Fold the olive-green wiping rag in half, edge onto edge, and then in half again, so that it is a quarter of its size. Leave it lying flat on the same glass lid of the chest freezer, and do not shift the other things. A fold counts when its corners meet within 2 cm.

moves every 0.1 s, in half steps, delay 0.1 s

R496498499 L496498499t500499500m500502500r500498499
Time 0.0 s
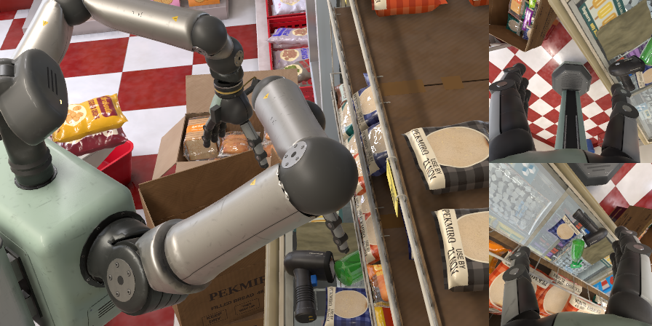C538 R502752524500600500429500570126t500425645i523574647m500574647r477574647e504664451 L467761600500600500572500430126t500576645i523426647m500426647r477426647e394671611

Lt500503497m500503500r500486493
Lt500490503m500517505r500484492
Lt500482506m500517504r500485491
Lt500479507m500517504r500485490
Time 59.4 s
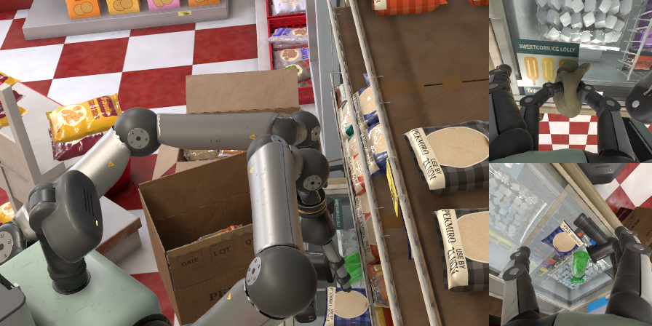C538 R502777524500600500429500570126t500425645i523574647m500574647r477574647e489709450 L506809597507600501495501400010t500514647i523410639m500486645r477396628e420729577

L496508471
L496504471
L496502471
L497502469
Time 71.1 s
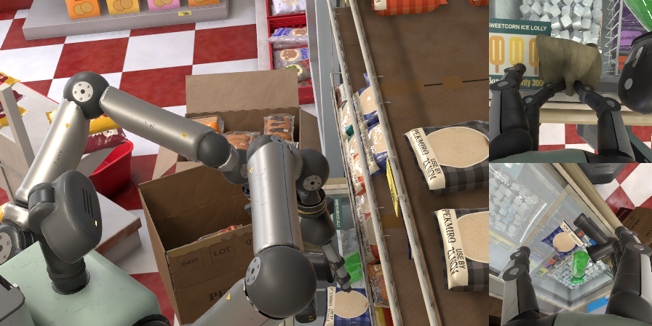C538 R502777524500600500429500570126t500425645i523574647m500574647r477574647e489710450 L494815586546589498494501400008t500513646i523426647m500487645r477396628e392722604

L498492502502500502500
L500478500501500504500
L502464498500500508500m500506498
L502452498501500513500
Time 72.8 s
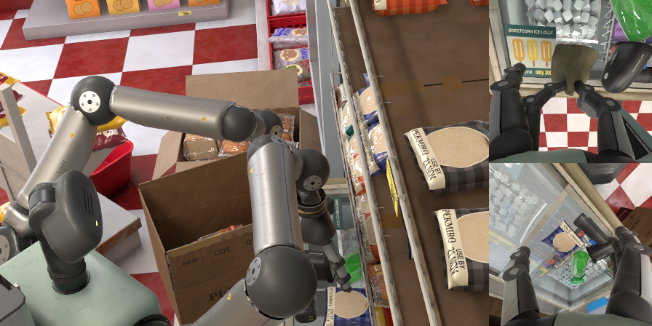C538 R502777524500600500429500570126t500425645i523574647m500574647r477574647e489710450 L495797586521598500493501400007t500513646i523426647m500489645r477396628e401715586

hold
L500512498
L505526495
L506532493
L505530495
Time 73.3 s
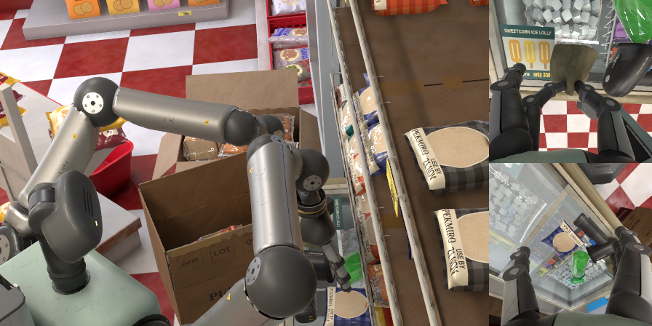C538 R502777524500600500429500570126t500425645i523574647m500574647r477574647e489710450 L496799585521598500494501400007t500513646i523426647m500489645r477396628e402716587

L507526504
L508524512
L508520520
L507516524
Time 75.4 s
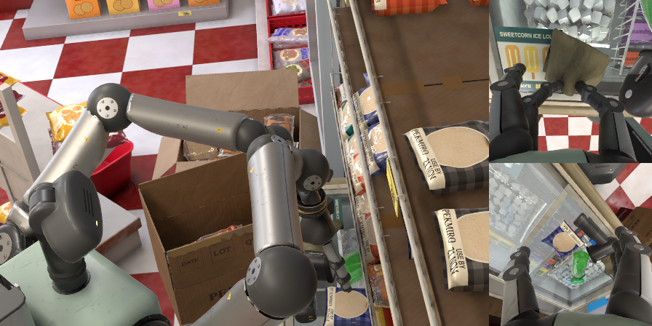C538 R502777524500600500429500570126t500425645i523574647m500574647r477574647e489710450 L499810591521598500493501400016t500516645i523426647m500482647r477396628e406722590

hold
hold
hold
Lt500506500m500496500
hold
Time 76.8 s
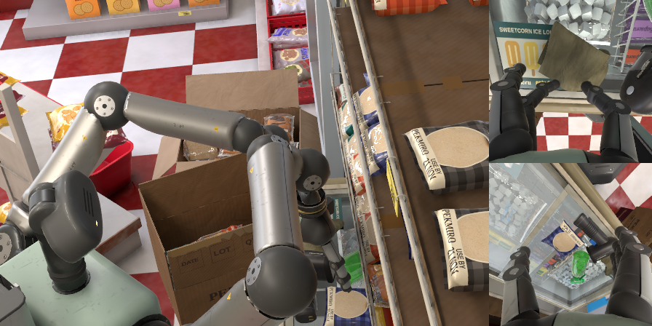C538 R502777524500600500429500570126t500425645i523574647m500574647r477574647e489710450 L498810591521598500493501400033t500526645i523426647m500476647r477396628e405721591

L489504506495528478500
L489504504495528478500
L491504504494528480500
L491506504494528480500
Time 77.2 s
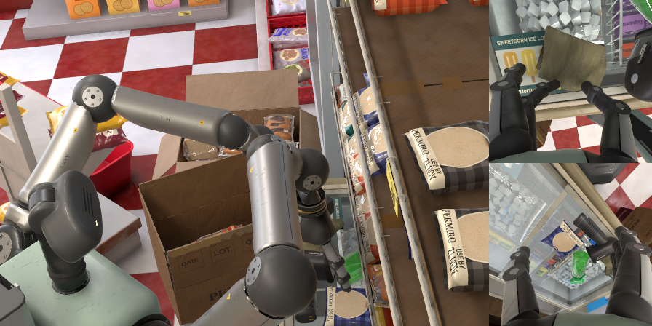C538 R502777524500600500429500570126t500425645i523574647m500574647r477574647e489710450 L497811592533594491474500403033t500526645i523426647m500476647r477396628e397722600

L493512503495522485500
L493518503496514489500
L496522501
L498520502500502498500
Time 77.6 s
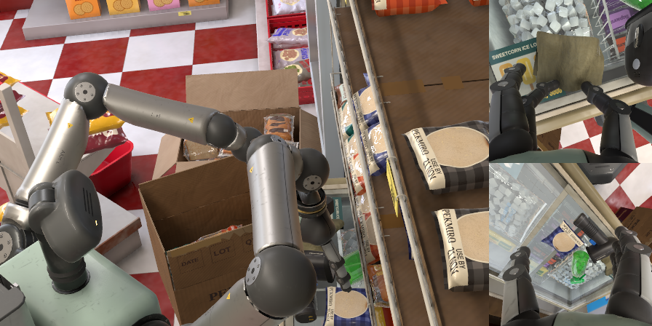C538 R502777524500600500429500570126t500425645i523574647m500574647r477574647e489710450 L496813592541590483460501408033t500526645i523426647m500476647r477396628e391725607

L498510500
hold
hold
Lt500493500m500503501
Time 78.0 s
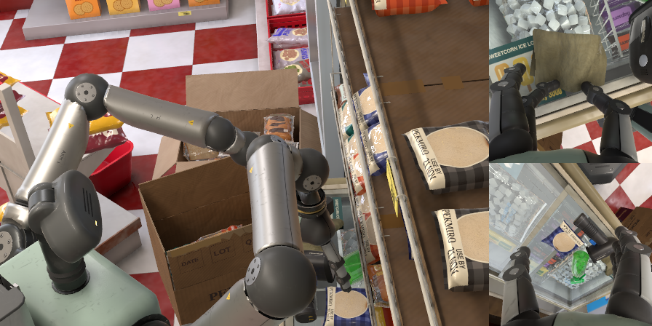C538 R502777524500600500429500570126t500425645i523574647m500574647r477574647e489709450 L496816592542589482458502409032t500526645i523426647m500476646r477396628e391726608

Lt500495502m500507499
Lm500507498
Lt500495501m500508498
Lt500495501m500507498
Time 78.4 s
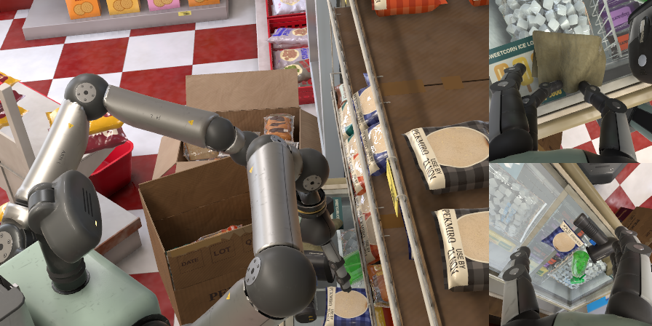C538 R502777524500600500429500570126t500425645i523574647m500574647r477574647e489710450 L496815592542589482458501409022t500522646i523426647m500482645r477396628e391726608

Lt500495501m500506499
Lt500494501m500506499
Lt500493500m500506499
Lt500491499m500506499
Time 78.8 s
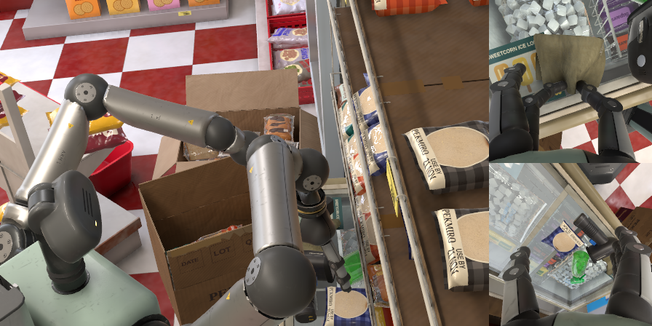C538 R502777524500600500429500570126t500425645i523574647m500574647r477574647e489710450 L496815592542589482458501409011t500517647i523426647m500488644r477396628e391726608

Lt500488496m500506498
Lt500486494m500507498
Lt500486494
Lt500490495
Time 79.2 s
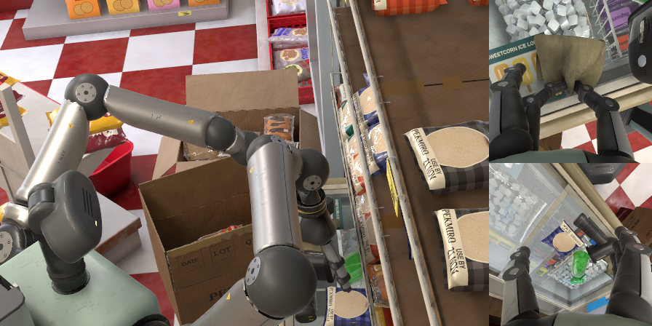C538 R502777524500600500429500570126t500425645i523574647m500574647r477574647e489710450 L496816592542589482458501409005t500511646i523426647m500488645r477396628e391726608

Lt500496498m500507497
Lt500498499
Lt500499499
hold
L496496499500498502500
L497484497502496502500
L499468496502496502500
L499452496502494502500
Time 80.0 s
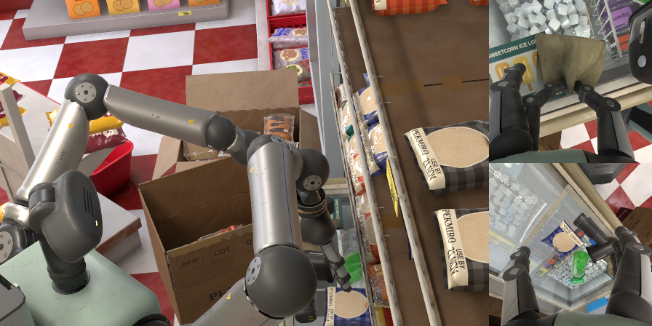C538 R502777524500600500429500570126t500425645i523574647m500574647r477574647e489710450 L496815592542589483459501409006t500512645i523426647m500488644r477396628e391726608

L497446495503490507500
L495446493505484513500
L495446493505482515500
L495446493505482513500
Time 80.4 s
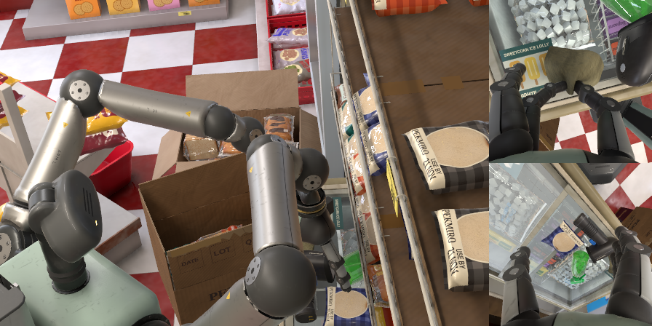C538 R502777524500600500429500570126t500425645i523574647m500574647r477574647e489710450 L495804591538592488467501406006t500512645i523426647m500489644r477396628e391720602

L497462497504488509500
L497484497
hold
hold
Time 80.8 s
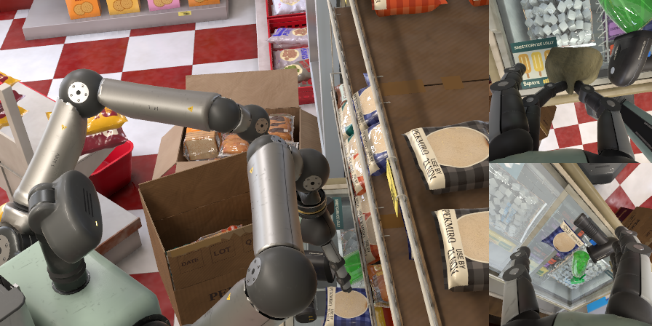C538 R502777524500600500429500570126t500425645i523574647m500574647r477574647e489710450 L495796590532594493475501403006t500512645i523426647m500489644r477396628e393716595

hold
hold
hold
hold
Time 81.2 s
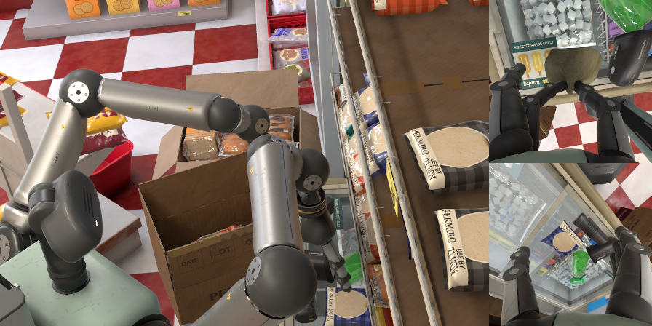C538 R502777524500600500429500570126t500425645i523574647m500574647r477574647e489710450 L495797590532594493475501403006t500512645i523426647m500489644r477396628e393716595

hold
hold
hold
hold
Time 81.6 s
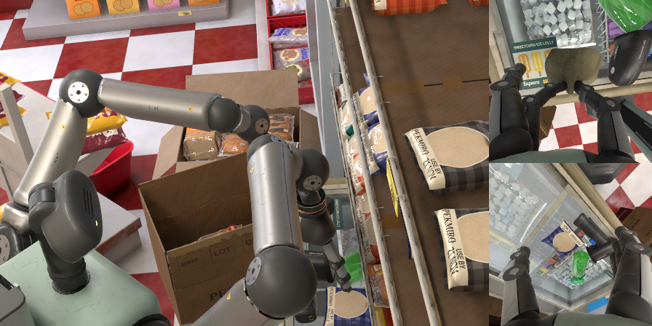C538 R502777524500600500429500570126t500425645i523574647m500574647r477574647e489710450 L495797590532594493475501403006t500512645i523426647m500489644r477396628e393716595

hold
L499512494500492500500
L503524488500484500500
L503530484500482498500
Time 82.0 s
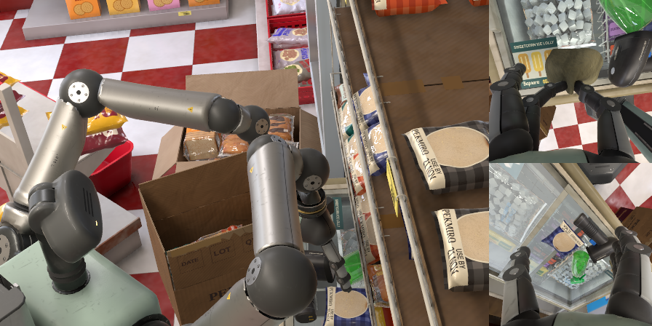C538 R502777524500600500429500570126t500425645i523574647m500574647r477574647e489710450 L495797590532594493475501403006t500512645i523426647m500489644r477396628e394716595

L503530484500482498500
L503530486498484498500
L504530491499486496500
L504530501501490494500
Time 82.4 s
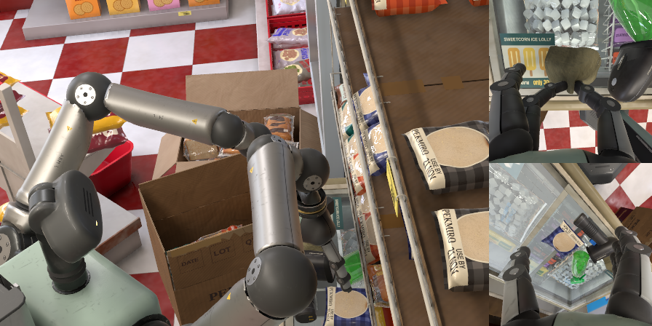C538 R502777524500600500429500570126t500425645i523574647m500574647r477574647e489710450 L497805587534594497490501401006t500512645i523426647m500489644r477396628e396718596

L502530509499494494500
L502530511498498489500
L502528509499500487500
L499524506501500488500
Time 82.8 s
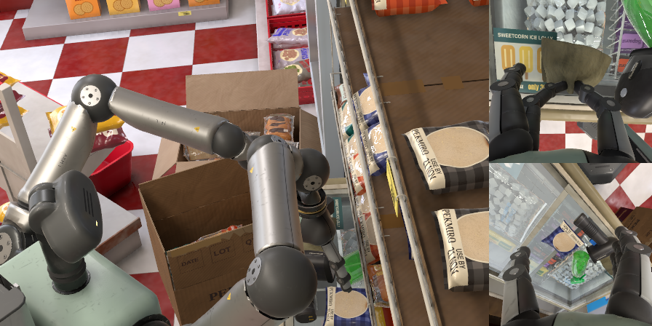C538 R502777524500600500429500570126t500425645i523574647m500574647r477574647e489710450 L498811588539592499495501400006t500512645i523426647m500489644r477396628e397722600

L497518503501500488500
hold
L498502502
hold
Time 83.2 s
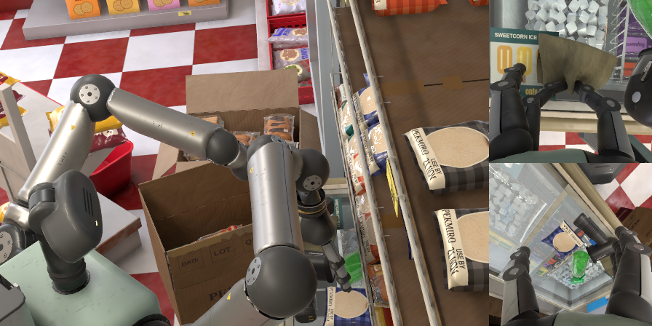C538 R502777524500600500429500570126t500425645i523574647m500574647r477574647e489710450 L498815589546589499495501400006t500512645i523426647m500489644r477396628e395724604

L498502500
Lt500505499i500493496m500493502
Li500492496m500494501
Li500492496m500494501
Lt500507500i500492496m500494501
